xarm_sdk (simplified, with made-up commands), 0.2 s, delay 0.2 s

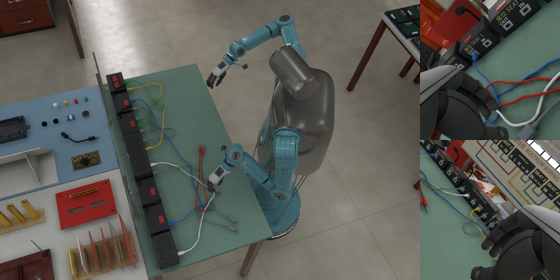R 423 -249 183, 19 23 -96, 62 73 29, 27, tips 16 26 124, 21 68 125, 4 68 125. L 314 280 76, -7 8 -99, -64 -77 -2, 26, tips 15 -26 124, 21 -67 125, 4 -67 125. Base. Camera 261 1133 1795, 6 -54 -84, -98 -18 4
right.set_servo_cartesian([422.6, -249.3, 182.6, 162.8, -0.1, 139.9])
right.set_gripper_position(240)
right.move_thumb(15.7, 26.1, 124.2)
right.move_index(21.1, 68.2, 125.3)
right.move_middle(3.9, 68.2, 125.4)
left.set_servo_cartesian([313.7, 280.3, 75.6, -178.8, 6.0, -39.6])
left.set_gripper_position(228)
left.move_thumb(15.1, -26.4, 124.4)
left.move_index(20.7, -67.3, 125.0)
left.move_middle(4.2, -67.1, 124.9)
base.move(0.0, 0.0, 0.0)

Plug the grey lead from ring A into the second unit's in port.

right.set_servo_cartesian([422.5, -249.4, 182.6, 162.8, -0.1, 139.9])
right.set_gripper_position(242)
right.move_thumb(16.1, 26.1, 124.2)
right.move_index(21.7, 68.4, 125.1)
right.move_middle(3.9, 68.3, 125.5)
left.set_servo_cartesian([313.3, 266.6, 41.3, -179.2, 3.4, -35.4])
left.set_gripper_position(190)
left.move_thumb(15.1, -27.7, 124.4)
left.move_index(20.7, -66.3, 125.0)
left.move_middle(4.2, -66.1, 124.9)
base.move(-0.1, 0.1, 0.0)
